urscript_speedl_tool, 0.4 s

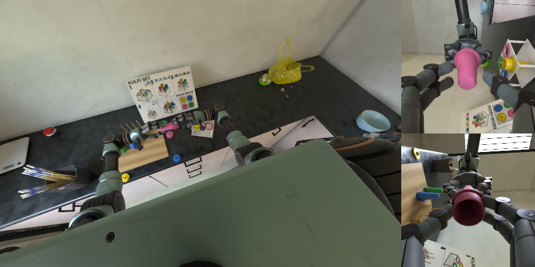R -122 584 374, -94 0 -33, 0 -100 0, 33, tips 0 -26 145, 12 25 147, -12 24 147. L -198 585 347, 94 0 34, 0 100 0, 39, tips 0 29 146, 12 -28 147, -12 -28 146. Base. Head -20 61. Camera 832, 0 88 48, 100 0 0

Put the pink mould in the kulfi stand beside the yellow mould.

speedl(in_tool([-0.004, 0.000, -0.075, 0.20, 0.00, 0.01]), a=5) # right
rq_move(218) # right
set_thumb([0.000, 0.000, 0.000]) # right
set_index([0.000, 0.000, 0.000]) # right
set_middle([0.000, 0.000, 0.000]) # right
speedl(in_tool([-0.008, 0.004, -0.076, -0.20, 0.02, -0.01]), a=5) # left
rq_move(176) # left
set_thumb([0.000, 0.000, 0.000]) # left
set_index([0.000, 0.000, 0.000]) # left
set_middle([0.000, 0.000, 0.000]) # left
set_base([0.000, 0.000, 0.000])
set_head([0.00, 0.00])
